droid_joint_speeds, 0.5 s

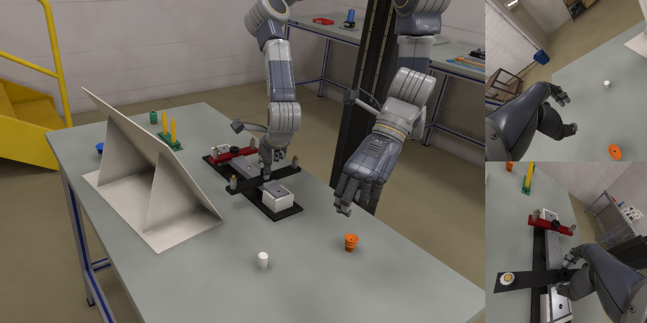R joints -37 72 -128 25 -61 95 2, 381 75 84, 0 0 -100, -52 -85 0, 37, tips 15 21 124, 24 73 125, 6 73 125, -10 40 66, -21 39 60. L joints 70 12 -36 109 18 -83 -15, 421 399 195, 0 0 -100, -97 -24 0, 44, tips 15 -17 124, 23 -76 126, 6 -76 125, -10 -40 66, -21 -39 59. Torso joints 770. Base. Camera 962 792 635, -50 -71 -50, -83 55 5

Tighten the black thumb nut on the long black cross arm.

[0.03, 0.01, 0.01, 0.04, 0.01, -0.01, 0.06, 0.71, 0.000, 0.010, 0.000, 0.000, -0.008, 0.000, 0.000, -0.010, 0.000, 0.000, 0.000, 0.000, 0.000, 0.000, 0.000, 0.00, 0.00, 0.00, 0.00, 0.00, 0.00, 0.00, 0.54, 0.000, 0.000, 0.000, 0.000, 0.000, 0.000, 0.000, 0.000, 0.000, 0.000, 0.000, 0.000, 0.000, 0.000, 0.000, 0.000, 0.000, 0.000, 0.000]
